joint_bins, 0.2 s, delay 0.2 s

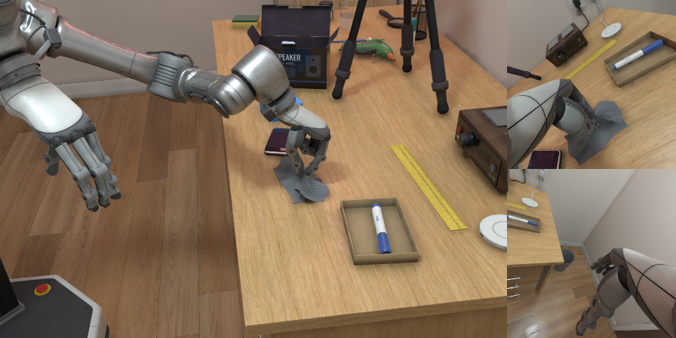R joints 108 37 -82 95 -105 79 -95, 595 53 247, 0 0 -100, 100 0 0, 104, tips 9 -10 133, 25 112 135, 7 113 135, -11 113 131. L joints 31 51 -18 96 30 -98 68, 658 499 46, -9 -10 -99, -66 -74 14, 0, tips 17 -43 133, 18 -59 133, 7 -48 68, -11 -46 60. Torso joints 606. Camera 1196 -265 656, -56 63 -54, 77 63 -6

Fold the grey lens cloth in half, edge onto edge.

128 128 128 128 128 128 128 255 128 128 128 128 128 128 128 128 128 128 128 128 137 128 133 115 145 119 121 0 128 128 128 128 128 128 128 128 128 128 128 128 128
